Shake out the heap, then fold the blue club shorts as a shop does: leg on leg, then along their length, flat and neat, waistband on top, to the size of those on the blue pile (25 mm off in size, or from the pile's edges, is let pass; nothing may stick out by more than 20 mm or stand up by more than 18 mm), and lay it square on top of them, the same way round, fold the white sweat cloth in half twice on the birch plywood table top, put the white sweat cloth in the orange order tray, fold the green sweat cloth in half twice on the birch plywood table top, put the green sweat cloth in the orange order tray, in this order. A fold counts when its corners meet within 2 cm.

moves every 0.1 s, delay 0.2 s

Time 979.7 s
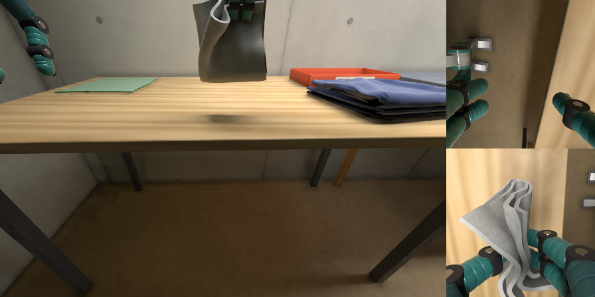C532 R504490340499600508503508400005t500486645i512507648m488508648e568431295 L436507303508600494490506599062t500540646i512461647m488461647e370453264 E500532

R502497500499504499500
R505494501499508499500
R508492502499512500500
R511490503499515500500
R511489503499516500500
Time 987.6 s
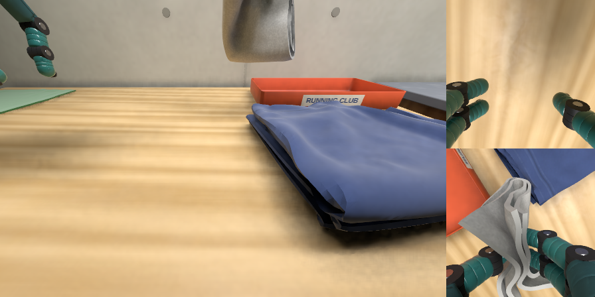C532 R517478345503600504455505411005t500486645i512507648m488508648e573424295 L440505305508600495490506599062t500540646i512461647m488461647e373451266 E500532

hold
hold
hold
hold
hold
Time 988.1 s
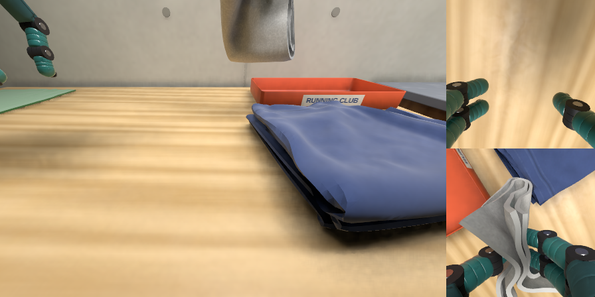C532 R519476345503600504455505411005t500486645i512507648m488508648e575422295 L442503305508600494490506599062t500540646i512461647m488461647e376449265 E500532

hold
hold
hold
hold
hold
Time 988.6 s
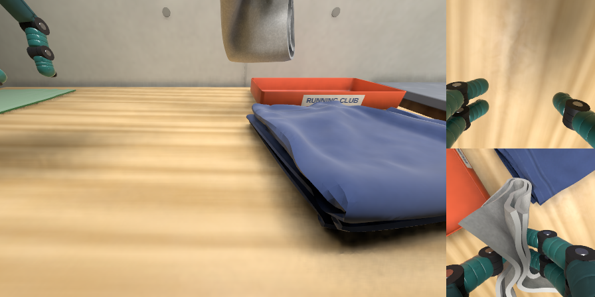C532 R515478343503600504455505411005t500486645i512507648m488508648e571424292 L437505302508600494490506599062t500540646i512461647m488461647e372450263 E500532

hold
hold
hold
hold
hold
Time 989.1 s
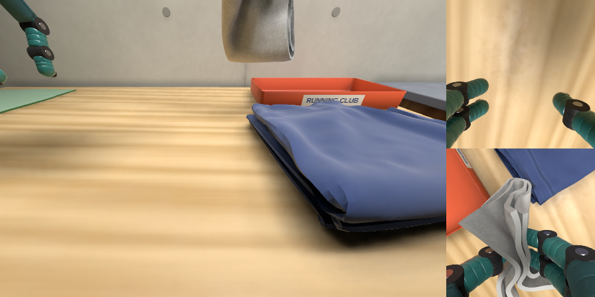C532 R515478343503600504455505411005t500486645i512507648m488508648e571424292 L437505302508600494490506599062t500540646i512461647m488461647e372450263 E500532

hold
hold
hold
hold
hold
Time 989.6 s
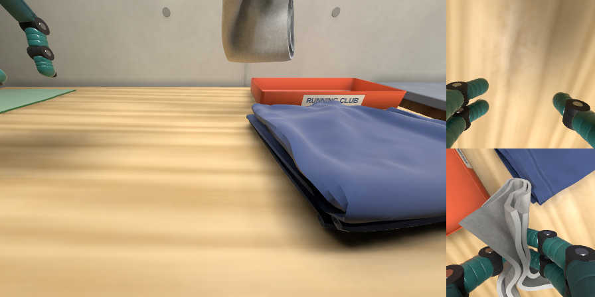C532 R515478343503600504455505411005t500486645i512507648m488508648e571424292 L437505302508600494490506599062t500540646i512461647m488461647e372450263 E500532

hold
hold
hold
hold
hold
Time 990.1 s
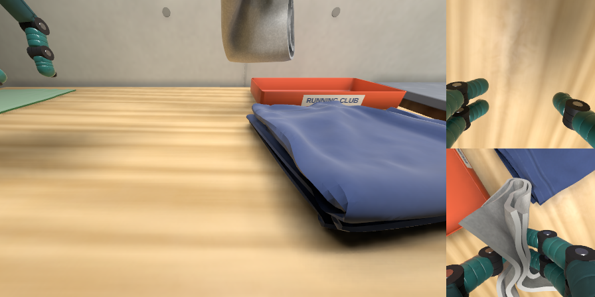C532 R515478343503600504455505411005t500486645i512507648m488508648e571424292 L437505302508600494490506599062t500540646i512461647m488461647e372450263 E500532

R506500502501502500500
R514500505501504500500
R521500507501506500500
R526500509502507500500
R530500511503509500500
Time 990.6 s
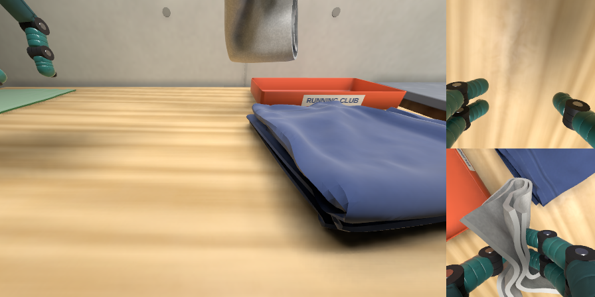C532 R519478344503600505452506413005t500486645i512507648m488508648e574424292 L438505302508600495490506599062t500540646i512461647m488461647e372450263 E500532

R531501512503510500500
R532501512503510499500
R532501512502509499500
R532501513502509500500
R532502513503510500500
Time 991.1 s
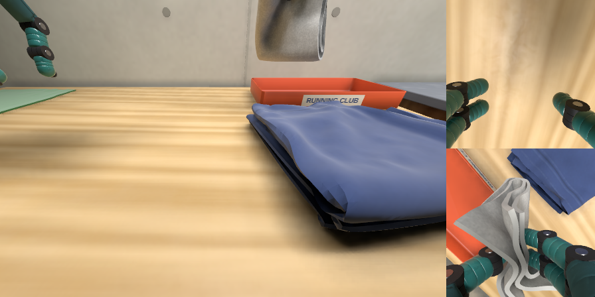C532 R535478350505599510438510422005t500486645i512506647m488508648e584425289 L437505302508600495490506599062t500540646i512461647m488461647e372450263 E500532

R531502513503510499500
R531501514503509499500
R530502514503509500500
R530503513503510500500
R530503513503510499500
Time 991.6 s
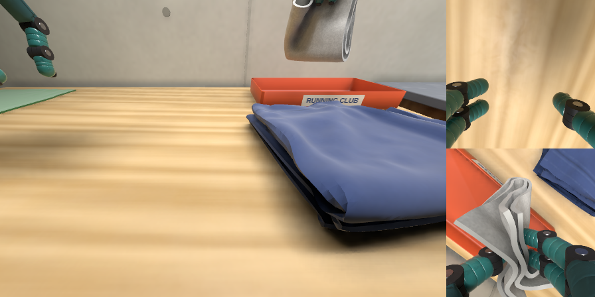C532 R553479358507599513426514435004t500486645i512506647m488508648e590427287 L437505302508600495490506599062t500540646i512461647m488461647e371450263 E500532

R530502514503510499500
R530503514503511499500e502500499
R530505513503512499500e502502500
R528507513503513499500
R529510514503513499500
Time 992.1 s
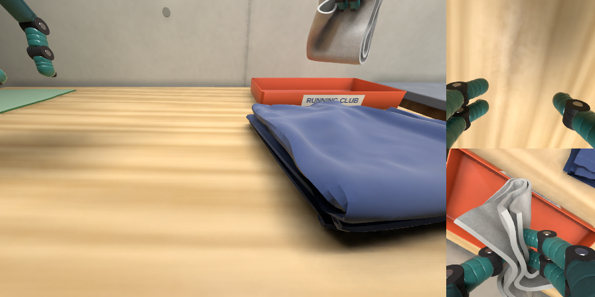C532 R569481365511598517415518451004t500486645i512506647m488508648e592428287 L437505303508600495490506599062t500540646i512461647m488461647e372451263 E500532

R528511514504513499500
R528513514503512499500
R528514514503512499500
R526515514503512499500
R524515513503512499500
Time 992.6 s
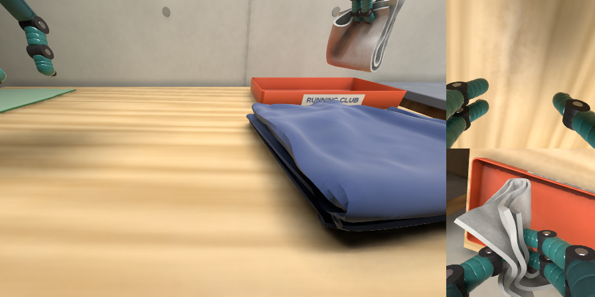C532 R585486373516597518406521474004t500486645i512506647m488508648e592434290 L437505302508600495490506599062t500540646i512461647m488461647e371450263 E500532

R521513512503510499500
R515509509502507499500
R510506506501505499500
R505503503501503499500
hold
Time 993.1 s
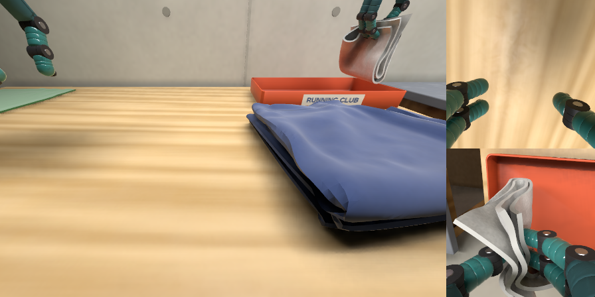C532 R596493379521596519403523492004t500486645i512506647m488508648e588440293 L437505303508600494490506599062t500540646i512461647m488461647e371450263 E500532

hold
hold
hold
hold
hold
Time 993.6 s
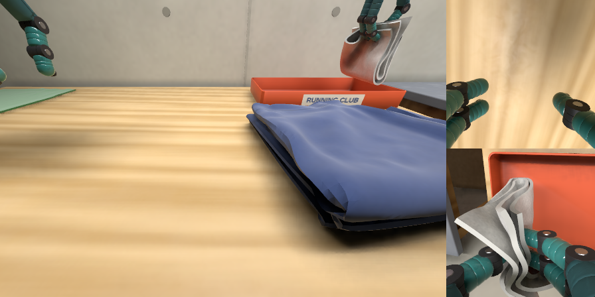C532 R597494379522596519403524493004t500486645i512506647m488508647e588440293 L437505303508600494490506599062t500540646i512461647m488461647e371450263 E500532

hold
hold
hold
R501500500
R503502501500501500500
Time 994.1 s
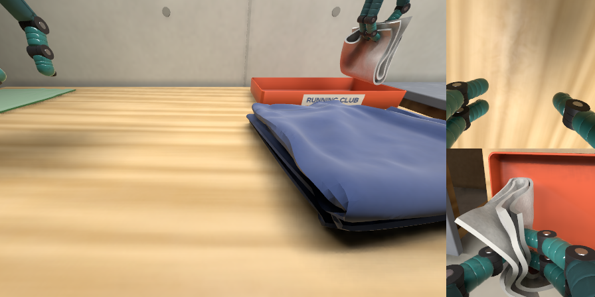C532 R597494379522596519403524493004t500486645i512506647m488508647e588440293 L437505303508600494490506599062t500540646i512461647m488461647e372450263 E500532

R504503501
R504503501
R505503501500501500500
R504504501
R504504501
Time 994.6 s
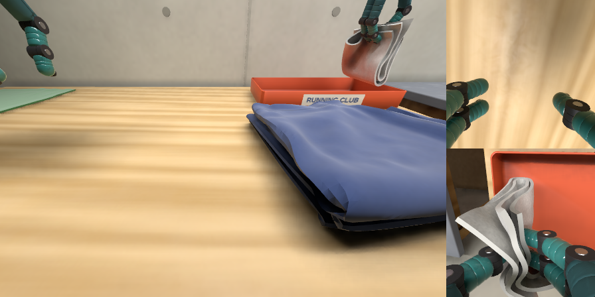C532 R599495380522596519403524494004t500486645i512506647m488508647e587442294 L437505302508600494490506599062t500540646i512461647m488461647e372450263 E500532

R503504501500501499500
R504504501
R504504501
R504504500500501500500
R503504500
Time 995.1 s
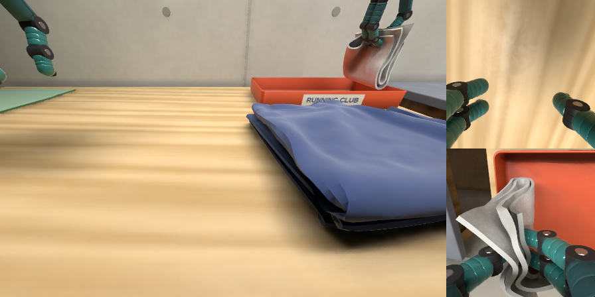C532 R601497380523596518403524495004t500486645i512506647m488508647e587443295 L437505303508600494490506599062t500540646i512461647m488461647e372450263 E500532

R503504501501501500500
R503505501501501499500
R503505500500502499500
R502505501
R502505501
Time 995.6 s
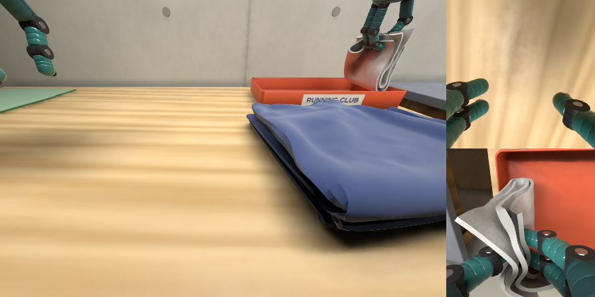C532 R603500380524595518403525497004t500486645i512506647m488508647e587445295 L437505302508600495490506599062t500540646i512461647m488461647e372450263 E500532

R502505501500501500500
R501505500500501499500
R500505500500501498500
R500505500
R499506500500502499500
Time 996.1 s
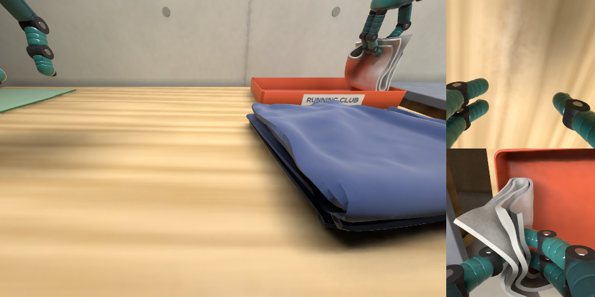C532 R604502381526595518404527499004t500486645i512506647m488508647e586446295 L437505303508600494490506599062t500540646i512461647m488461647e371450263 E500532

R500506500501502498500
R500506501
R499505500500501498500
R497505500500502497500
R496505500501502496500
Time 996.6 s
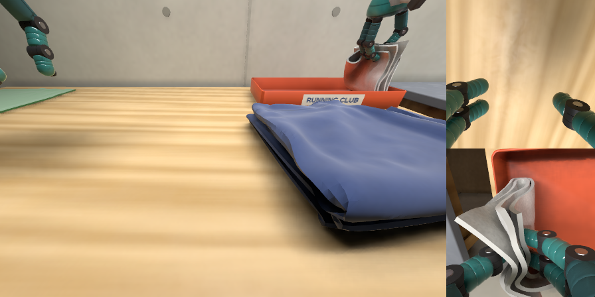C532 R603506381529594518404529501004t500485646i512506647m488508647e586448296 L438505302508600494490506599062t500540646i512461647m488461647e372450263 E500532

R496505501501501495500
R496504501501501495500
R495503500501501496500
R495502500501501496500
R495502500501501496500
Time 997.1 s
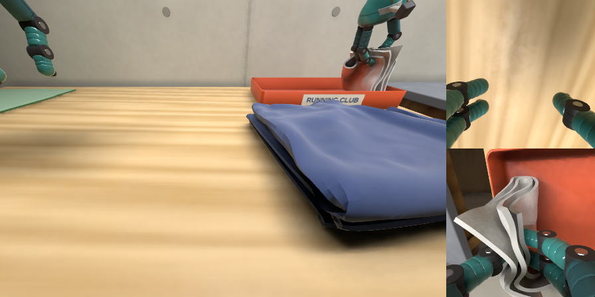C532 R601508381537591519407537504004t500485646i512506647m488508647e585447296 L437505303508600494490506599062t500540646i512461647m488461647e371450263 E500532

R494502500501501496500
R494502499501501496500
R494502500500501496500
R494502500500501495500
R494502500501501495500
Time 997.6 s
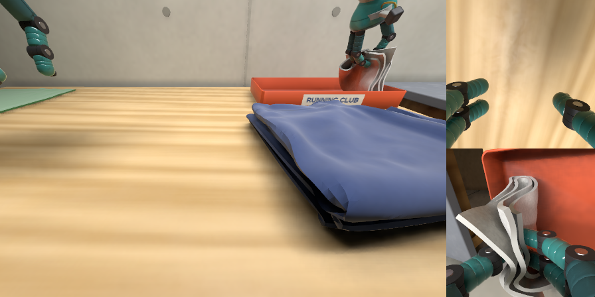C532 R598509381544588519410544505004t500485646i512506647m488507647e583447297 L437505302508600495490506599062t500540646i512461647m488461647e372450263 E500532

R495502500501501496500
R494502500501501496500
R494503500501501496500
R494503500501501496500
R495503500501502496500
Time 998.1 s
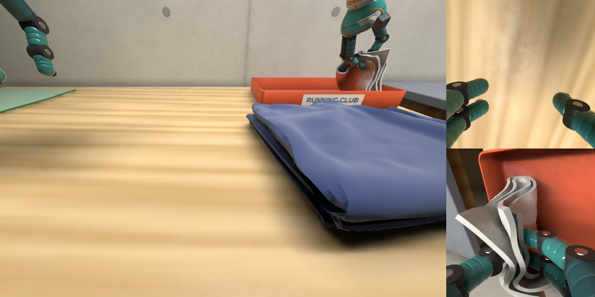C532 R595511381552583520415552508004t500485646i512506647m488507647e580447298 L437505303508600494490506599062t500540646i512461647m488461647e371450263 E500532

R495503500501501496500
R495503500501501495500
R495503500501501495500
R495504500501501496500
R495504499501501496500
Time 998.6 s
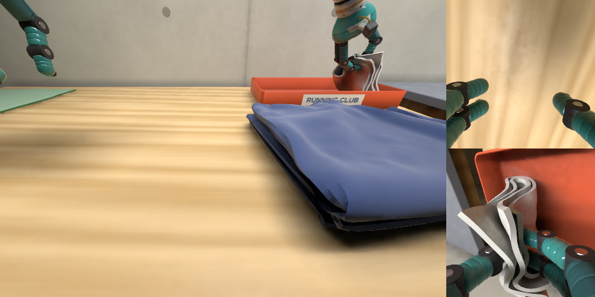C532 R593512381559578520419558511004t500485646i512506647m488507647e577448299 L437505303508600494490506599062t500540646i512461647m488461647e371450263 E500532

R495504499501501496500
R495504500501501496500
R496504500501501496500
R497502500501501497500
hold
